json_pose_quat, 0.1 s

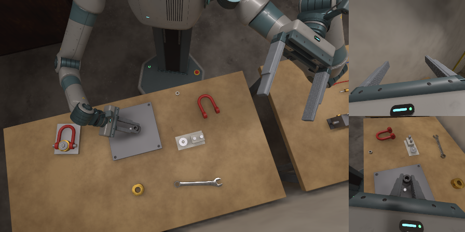R 552 -85 967, 0 66 -75, 100 0 0, 25. L 533 343 1518, 97 -23 -7, -19 -90 40, 128. Camera 694 118 1976, -22 -3 -98, -13 99 0
{"right": {"position": [0.552, -0.085, 0.967], "rotation": [0.252, -0.661, -0.661, -0.250], "gripper": 0.025}, "left": {"position": [0.533, 0.343, 1.518], "rotation": [0.217, 0.729, 0.065, 0.646], "gripper": 0.128}}

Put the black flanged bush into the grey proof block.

{"right": {"position": [0.552, -0.089, 0.967], "gripper": 0.000}}
